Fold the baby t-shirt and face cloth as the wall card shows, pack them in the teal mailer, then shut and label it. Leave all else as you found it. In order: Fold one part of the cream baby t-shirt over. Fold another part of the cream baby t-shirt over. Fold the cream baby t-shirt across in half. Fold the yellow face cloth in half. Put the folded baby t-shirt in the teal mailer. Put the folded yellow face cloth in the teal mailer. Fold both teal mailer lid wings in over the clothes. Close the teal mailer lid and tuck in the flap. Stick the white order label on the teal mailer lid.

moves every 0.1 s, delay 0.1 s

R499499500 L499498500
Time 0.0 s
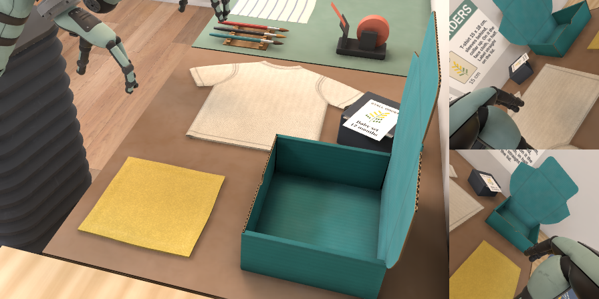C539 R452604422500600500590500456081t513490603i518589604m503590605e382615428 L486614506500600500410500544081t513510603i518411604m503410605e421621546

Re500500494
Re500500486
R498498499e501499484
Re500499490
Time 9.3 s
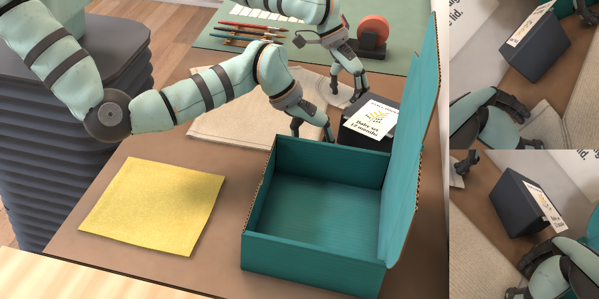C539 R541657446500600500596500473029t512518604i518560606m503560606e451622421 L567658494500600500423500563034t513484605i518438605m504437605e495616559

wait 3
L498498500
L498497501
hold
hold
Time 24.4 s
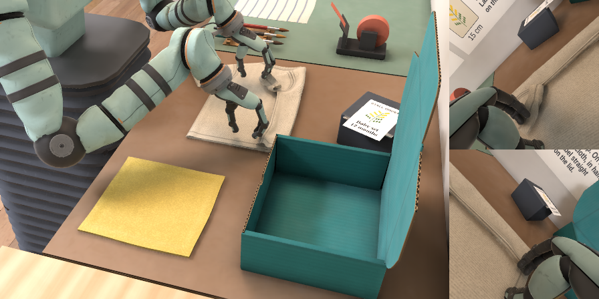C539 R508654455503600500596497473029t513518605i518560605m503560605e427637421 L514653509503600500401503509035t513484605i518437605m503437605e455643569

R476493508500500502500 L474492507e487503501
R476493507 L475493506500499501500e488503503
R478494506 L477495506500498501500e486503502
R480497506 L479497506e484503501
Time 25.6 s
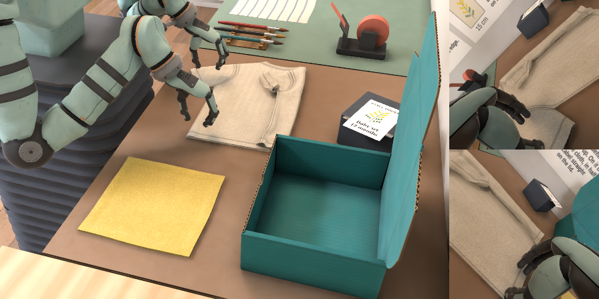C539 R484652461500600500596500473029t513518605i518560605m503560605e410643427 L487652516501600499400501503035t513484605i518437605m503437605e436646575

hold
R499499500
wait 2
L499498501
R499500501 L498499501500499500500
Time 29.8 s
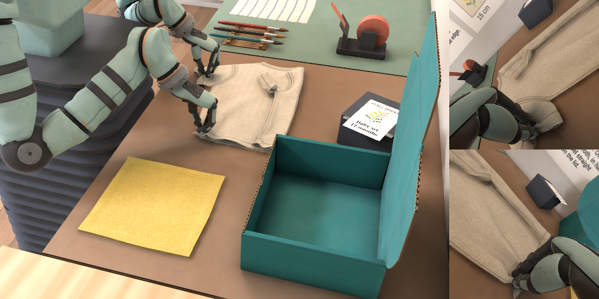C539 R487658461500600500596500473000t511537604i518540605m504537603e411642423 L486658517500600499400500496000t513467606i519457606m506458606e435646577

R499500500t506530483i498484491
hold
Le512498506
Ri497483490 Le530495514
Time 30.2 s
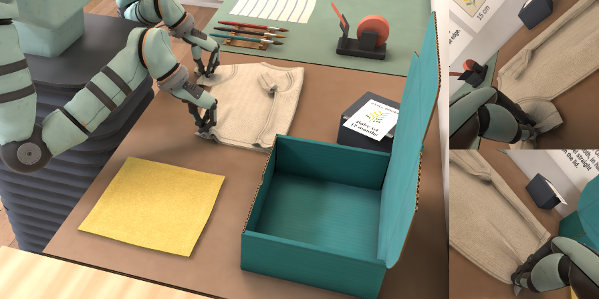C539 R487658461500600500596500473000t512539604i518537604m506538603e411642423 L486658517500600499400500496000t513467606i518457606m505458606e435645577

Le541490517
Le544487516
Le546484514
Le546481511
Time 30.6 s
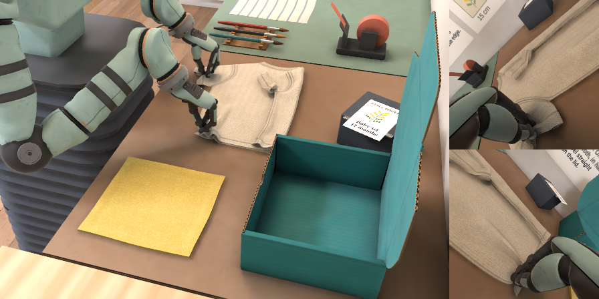C539 R487658461500600500596500473000t512539604i518536604m506539603e411642423 L486658517501600499400501496000t512467606i518457606m505458605e450642584

Le546477508
Le547474504
Le548470501
R500499500 L500499501e544469497
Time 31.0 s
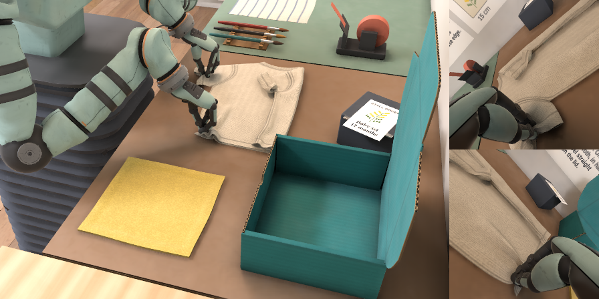C539 R487658461500600500596500473000t512539604i518536604m506539603e411642423 L487658517501600499400501496000t512467606i518457606m505458605e470632588

R500498500 L501496501501501502500e528478497
R500496500500500501500 L502492500501502503500e512489499
R501494500501500502500 L503488499e506494500
R501493500501500502500 L503487499500502502500e506494500
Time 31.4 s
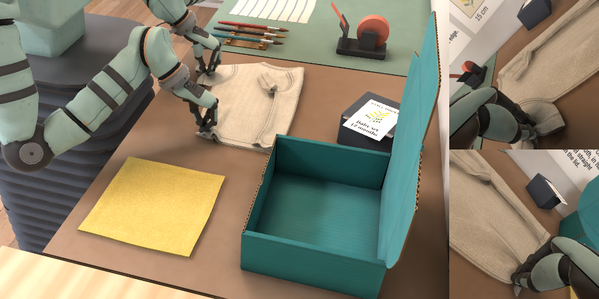C539 R488657461499600501596501473000t512539604i518537604m506539603e411642424 L487656517499600500400499497000t512467606i518457606m505458605e483623587

R501493500500500502500 L504487499500502503500
R501494500500500502500 L505486499500502503500
R502494499501500502500 L506486498500503502500
R502493499501500503500 L507487498500503503500
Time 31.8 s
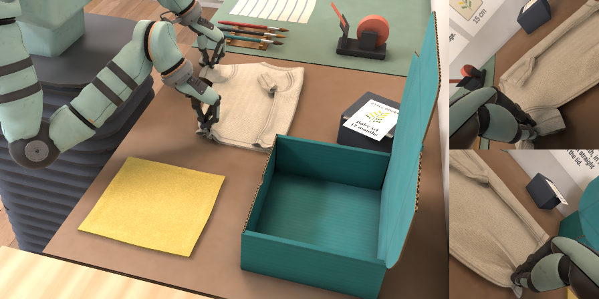C539 R488655461495600501596505473000t512539604i518537604m506539603e413642426 L490650516495600500400495501000t512467606i518457606m505458605e485621587

R502494499501500504500 L509488497500503504500
R503494499501500504500 L511489497500504504500
R505494498501500505500e513499505 L514489496501505505500
R505494498502500506500t501507498i499500500m498500501e516498503 L517489495501505506500
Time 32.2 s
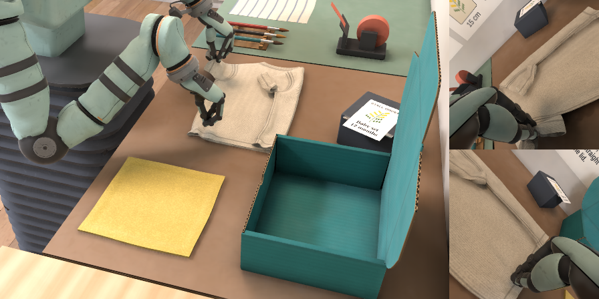C539 R490653460489599503596511474000t512539604i518537604m506539603e416643430 L494646515489599501401489506000t512467606i518457606m505458605e489616588

R506495497502500506500e515497504 L520490494500505506500
R506495497502500506500t501504498i499501500m498501501e515497505 L520490494500506506500
R505496498502500507500t502502499i500501500m499502501e515496504 L518492495501506507500
R505497498502500507500t501501499i501501500m499502501e514496503 L517495495501505507500
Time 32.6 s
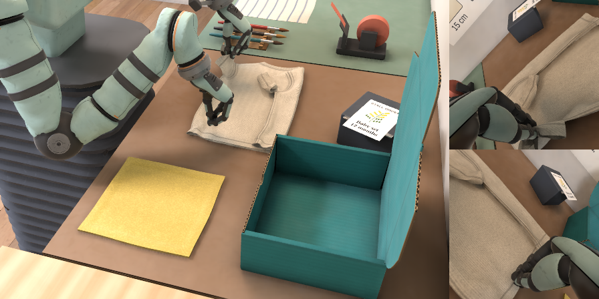C539 R492651459479598506594522474000t511539604i517539604m503539604e423642432 L503642513478598503404478515000t513467606i518457606m505458605e493612588

R505498498501500506500t501500499i501502501m499503501e514495501 L516498495501505506500
R505499498501500506500t500498500i502504502m499503502e513496500 L515500496501505506500
R505499498502500506500e513495499 L515501496501506506500
R505499498502500506500t500499500i501502501e512494498 L514502495501506505500
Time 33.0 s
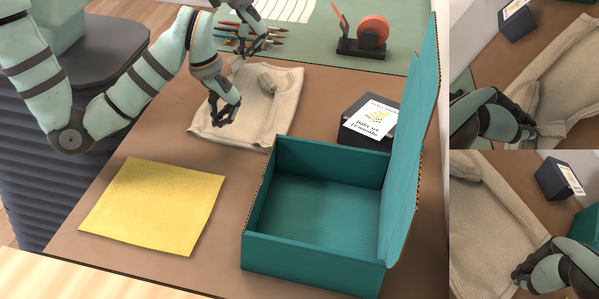C539 R495651458469595509591532475000t511538603i519540605m503541604e429640433 L510642511469595507408468522000t513467606i518457606m505458605e495611586

R504499498502500506500e512494496 L513503495502505505500
R504499498502500505500i501502501e511494495 L512504496502505505500
R503500498502500505500e510493493 L511504496501505505500
R503500499501500505500t499499500m499502501 L510504497501504505500
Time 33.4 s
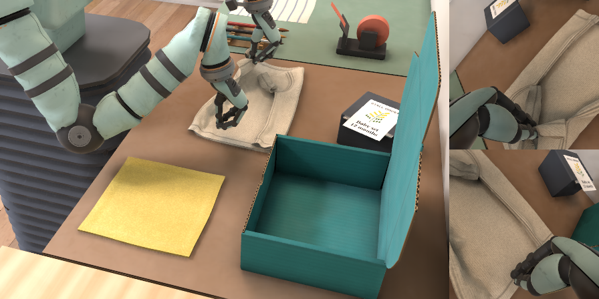C539 R497651458461591511588541476000t511539603i520541605m502541605e433638432 L516644509461591512413459529000t513467606i518457606m505458605e496611582

R502500499501500505500e509493492 L508505497502504504500
R502501499501500504500e509493489 L507505497502504503500
R502502499501500504500e507494490 L507506498502503503500
R502502499502500503500e507494492 L506508498501503503500
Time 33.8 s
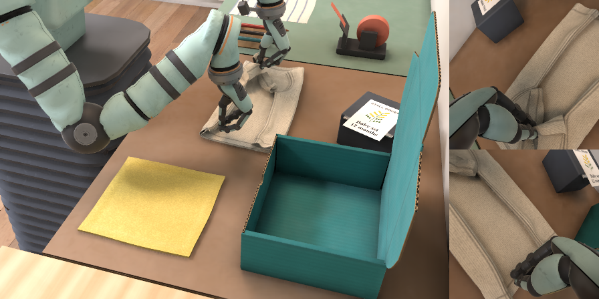C539 R498652457455588512585547477000t510538603i520541605m501543606e437634428 L520646508456588517418453532000t513467606i518457606m505458605e497611578

R501502499502501503500e505494493 L505507498501503503500
R500501500501500503500 L504506498501503503500
R500501500500500502500m501500500e505495494 L503505498501502502500
R500501500501500501500e504495493 L503504499501501501500
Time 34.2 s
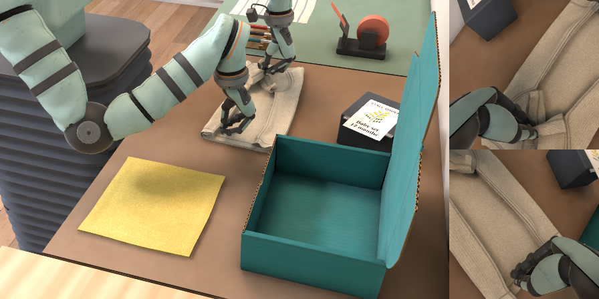C539 R499654457450585514582552477000t510538603i520541605m501543606e440632426 L523650507452585521422448535000t513467606i518457606m505458605e497612575

R500499499501500501500
Rt501500500i500501500m500499499
hold
R499499501
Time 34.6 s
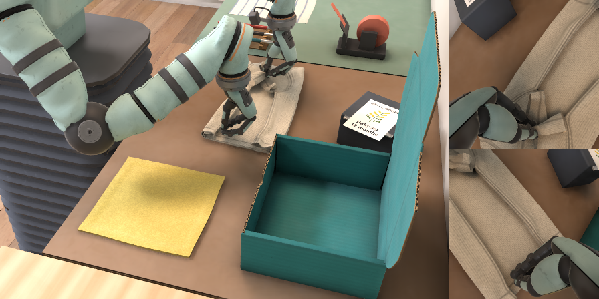C539 R499654457449585514582553478000t510538603i520540605m502543606e441631423 L524651507452585522423447535000t513467606i518457606m505458605e497612573

Rt500501500i500501501
hold
hold
Rt500500499
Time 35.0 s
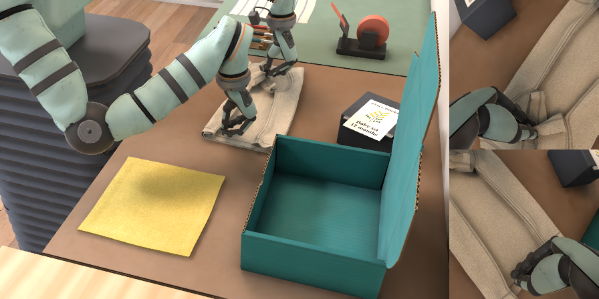C539 R499654457449585514582553478000t510539603i519541605m502543605e441631423 L524651507452585522423447535000t513467606i518457606m505458605e497612573

R498497500
R495494502499500497500
R491491505498500495500t500501500e496499491
R488491507498500494500e496496485
R486492508498500493500m501499500e495495484
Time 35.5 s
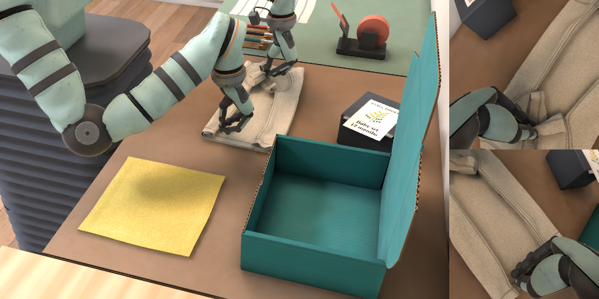C539 R498653458452587513584549477000t510538602i519541605m502543605e440631421 L524651507452585522423447535000t513467606i518457606m505458605e497612573

R485495508498500493500e492497486
R485498507498500493500e489503493
R486501506499500494500i500499500m500498499e488507499
R489502505499500495500
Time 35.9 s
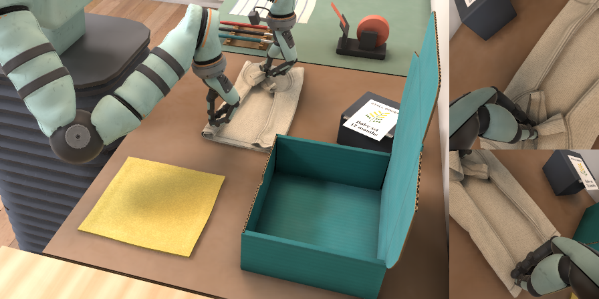C539 R492651461463592510589539476000t510539602i520541605m503543606e436630416 L524651507452585522423447535000t513467606i518457606m505458605e497612573

R494503503
R498504501
R500505500
R500505500
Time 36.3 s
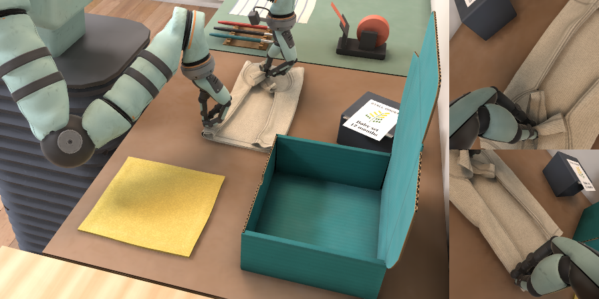C539 R489653462467594509591534475000t510539603i520541605m502543606e432632416 L524651507452585522423447535000t513467606i518457606m505458605e497612573

R499503500t501506498i499494497m501496498
R500502500t503518492i497487493m501493496
R501500500t505527485i496481489m502489494 L500498500
R502499499t505526485m502489494 L502497499
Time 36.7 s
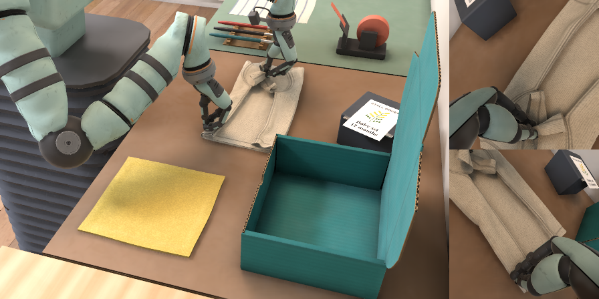C539 R490656462467594509590535475000t510541602i519538604m502542605e432633416 L524651507452585522423447535000t513467606i518457606m505458605e497612573

R503499499 L503495499
R504499499 L503495499
R505498498i498484491 L503496499
R506498498t506525485m498486492 L502497499
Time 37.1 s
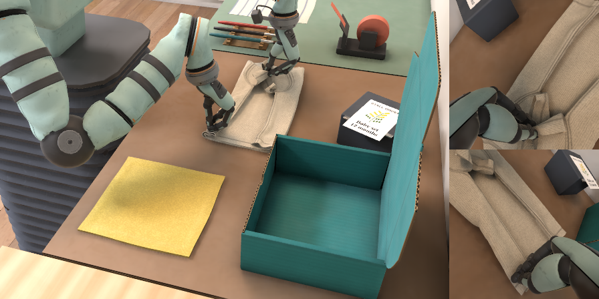C539 R491656462466594509590535475000t510542602i517536603m506544607e433632417 L525650507452585522423447535000t513467606i518457606m505458605e498611573

R507499498t506525486i498484490 L502498499
R507498498 L502499499
R506498498 L502499499
R506499498 L503499500
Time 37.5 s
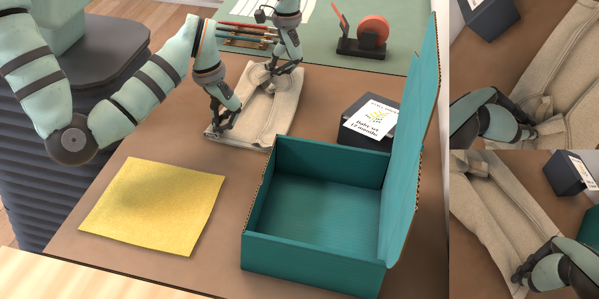C539 R495656461466594509590535475000t510543602i517534602m503543606e435631417 L527650506452585522423447535000t513467606i518457606m505458605e498611572

R506498498 L503500500
R505498499 L502500499
R504499499
R502499499 L500499500
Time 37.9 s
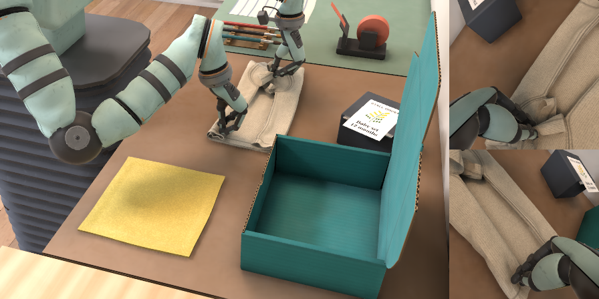C539 R498656460466594509590535475000t510543602i517534602m502543606e436631417 L528651506452585522423447535000t513467606i518457606m505458605e498611571

R500498500
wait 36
Ri498486492
hold
hold
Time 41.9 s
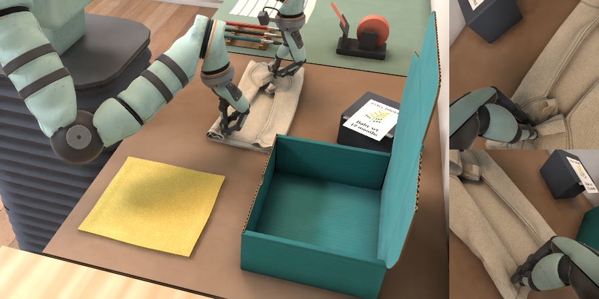C539 R498656460467594509590535475000t510544602i517534603m502543606e437630417 L528651506452585522423447535000t513467606i518457606m505458605e498611571

Rt506524486i498485491
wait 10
R501498500 L500498500499500498500t504468485i498519491m499508495
R502498499 L501498500498500495500t502488494i499502498m499496498
R502498499 L501498500497500494500t500509499i500487500m499486500
R502498499 L500498500496500493500t500517499i500483499m500483500
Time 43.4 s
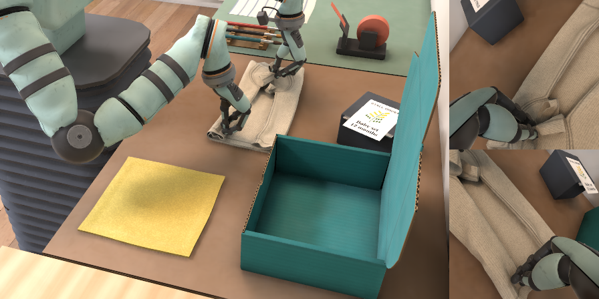C539 R499656459467594509590535475000t510544602i517534602m502543606e437630417 L529651506455587520421450536000t512466606i518456606m504456605e498611571

R502498500 L500498500496500492500t500520499i500482498m500484500
R503498500 L502498500496500492500t500512499i500490499m500492500
R503498499 L502498500496500492500t500504500i500497500
R502498499500500499500 L502498499497500492500
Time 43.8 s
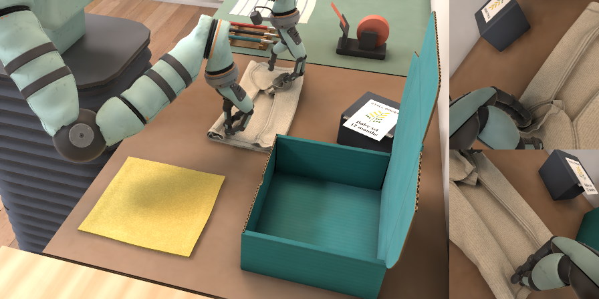C539 R501655459467594509590535475000t510544602i517534602m502543606e438630417 L530651505465592515416462539032t513483604i518438604m504438605e495614575

R501496499 L503498499497500493500
R501494500499499498500 L505497499496501493500
R502492501499498496500t502493503i501508503m501499500 L507497500496502492500
R501491502499497495500i501508502 L507497500497502492500
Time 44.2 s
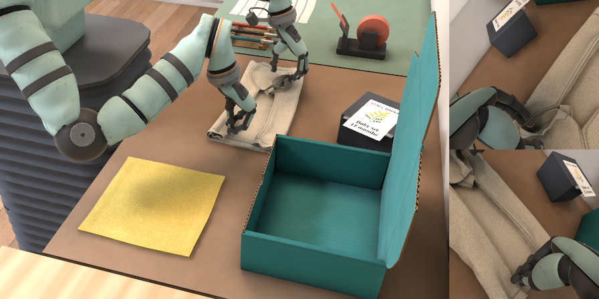C539 R502654459468594509591533476000t510544602i517534602m502543606e439629417 L533650505476597510413474541033t513483605i518438605m504438605e494616577

R500490503498496494500i502507502 L507497500497503493500
R500489503498496494500t502497501i501502500m500498499 L506497501497504494500
R500489505499495494500t501497501 L506495502497505495500
R499489507499493494500i501502501 L505492503497506495500
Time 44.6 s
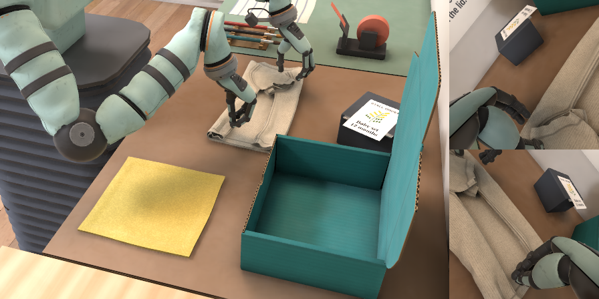C539 R503651460476597505595525480000t510542603i518539604m503544607e439629416 L537650505487599507412485546033t513483605i518438605m504438605e492617580

R499488510499492493500 L505489505497507495500
R499487512499491493500t500496501i501502501m500498499 L505487506497509496500
R498489511500492494500i501502501 L504489505497508497500
R498492509500494496500 L503491504498506497500
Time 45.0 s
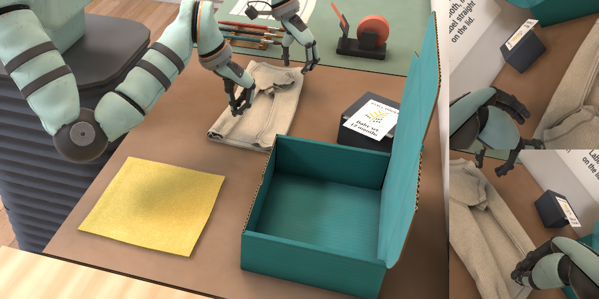C539 R503646464486599501599514492000t510542603i519539604m502544607e439628415 L540646507495600504417494556033t513483605i518438605m504438605e492615584

R499495504500497498500i501502501 L501494502499504498500
L499497500
Ri501502501
Rt499496501
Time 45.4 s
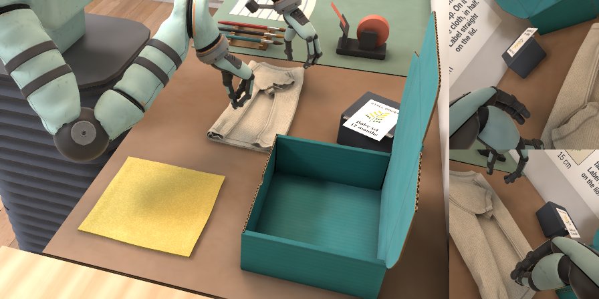C539 R503644466489599501599511497000t510542603i519539604m502544607e439628415 L541644508498600502421497561033t513483605i518438605m504438605e492614586

R499499502500499500500i502503501m500499500
R501498509500496499500t499491501i502506501m499504500 L500498503500503500500
R502497516500493498500t499481502i502515502m499512500 L501498505499507500500
R504496522500490498500t500479501i502519501m500518500 L501498507499510500500
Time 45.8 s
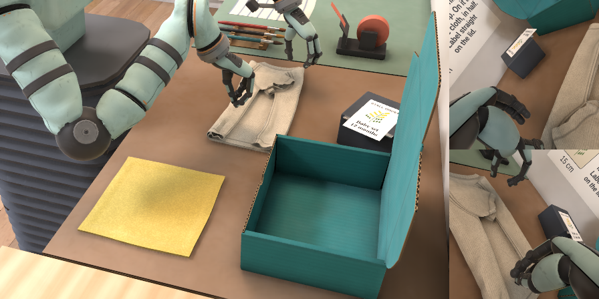C539 R504644469490600500600510501000t510538603i521543605m502546607e440628416 L541644508498600502423497564033t513483605i518438605m504438605e492614587

R505496526501488497500t500482500i499517500m500513500 L501497509499511499500
R505496528501487497500t501489500m501509500 L502497509499512499500
R505496530501487497500i498505500m501503499 L502497509500513499500
R505496531501486497500t501498500i498501500 L502497509500514499500
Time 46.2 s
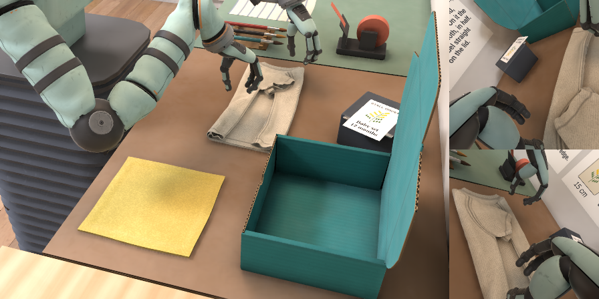C539 R506643481494600499598506520032t510517604i521561605m502562607e445627420 L542643512499600501436499577033t513483605i518438605m504438605e491612591

R505496532501485497500t501500500m501500499 L502496510499515500500
R506496531502485497500t501500500 L502497510499514500500
R506496530502486497500t501500500i499500500 L501497508499514499500
R505496527501487498500t501500500 L501498507499513500500
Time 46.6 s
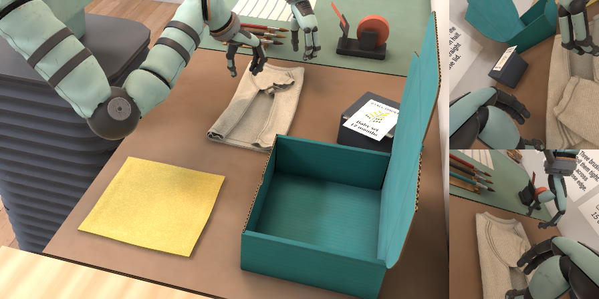C539 R509642495498600500591502541033t511516604i519562605m503562606e451625426 L543643516500600500454500589033t513483605i518438605m504438605e491609595

R504497525501487499500i499500500 L501498507500512500500
R504499523501487499500 L500498505500512500500
R503499521501488499500e513488506 L500499504500511500500
R503500521501488499500e516484504 L500500504500511500500
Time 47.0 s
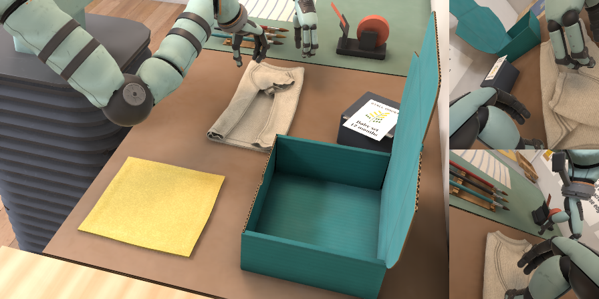C539 R511642506500600500581500558033t512516604i518562605m503562606e456622432 L544642519500600499472501596033t513483605i518438605m504438605e491608596

R504501520500488500500e514487507 L500501504501511500500
R503502520500488500500e510491512 L500502504501511500500
R503502520501488500500 L499502504500511500500
R503502519501488500500 L499501503500511500500
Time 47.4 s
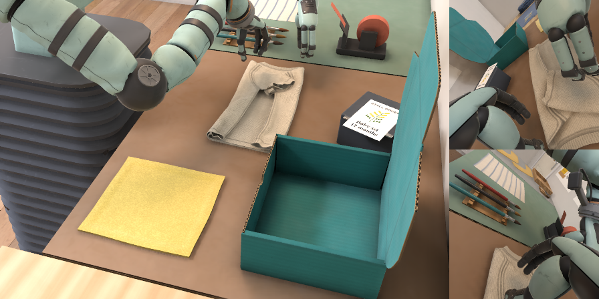C539 R513643516500600500569500572033t512516604i518562605m503562606e462616435 L544644521500600500489500599033t513483605i518438605m504438605e492607595

R502502517501489499500 L499502503500510500500
R502502515501491499500 L499502503500509499500
R502502513500492500500 L499501502500508499500
R501501510500493500500 L499500501500506500500
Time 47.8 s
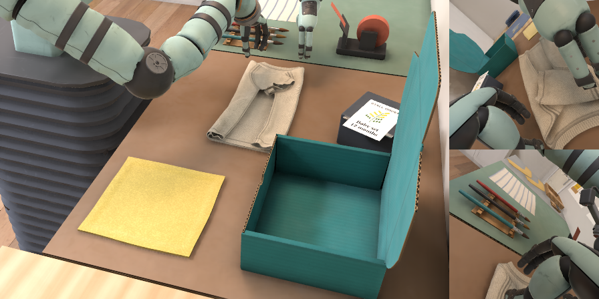C539 R515645523500600500557500582033t512516604i518562605m503562606e464614441 L544645523500600499504501600033t513483605i518438605m504438605e493607594

R500501508501495500500 L499500501500504500500
R500500504500497499500 L499499501501503500500
hold
hold
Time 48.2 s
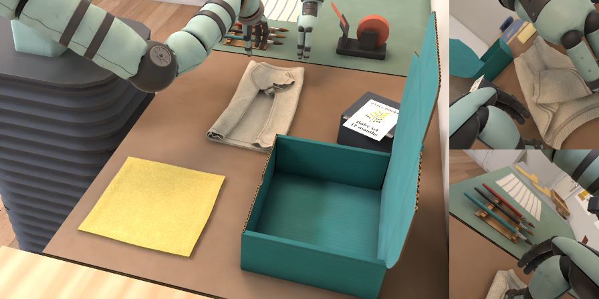C539 R516646527500600500551500586033t512516604i518562605m503562606e466612445 L545646524500600500510500599033t513483605i518438605m504438605e494607593

hold
hold
hold
R499498498
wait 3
R499502501500498500500 L498502499500501500500
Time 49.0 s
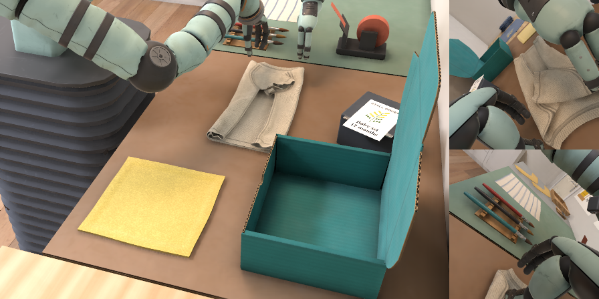C539 R516646526500600500551500586033t512516604i518562605m503562606e466612444 L545646524500600500510500599033t513483605i518438605m504438605e494607592

R500505502500496500500 L498505498500502500500
R501507503500495500500 L498507498500504500500
R502508503501494500500 L498507498500504500500
R501508503501493500500 L497508498500504500500
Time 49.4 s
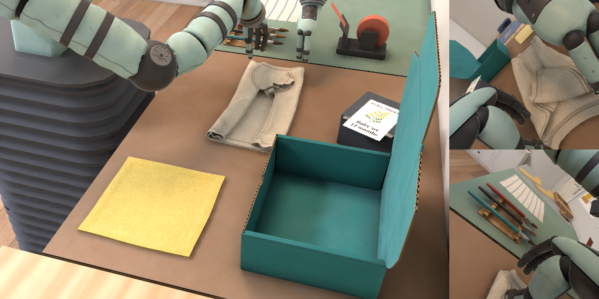C539 R516648527500600500546500589033t512516604i518562605m503562606e466612446 L544648523500600500513500599033t513483605i518438605m504438605e494608591

R501508503500494500500 L497509498500504499500
R500507503500495500500 L498508498500503499500
R500506502500497499500 L498506499500502500500
R500506500 L498505499
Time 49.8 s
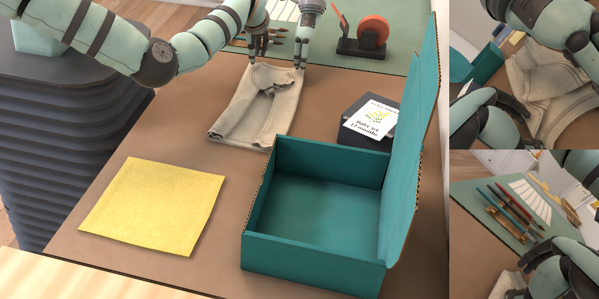C539 R517653529500600500538500593033t512516604i518562605m503562606e466613449 L544653523500600500519500598033t513483605i518438605m504438605e493610589

R499505499500499500500 L499505499
R498504499 L499504500
R498504500 L499504500
R499503500 L499503499
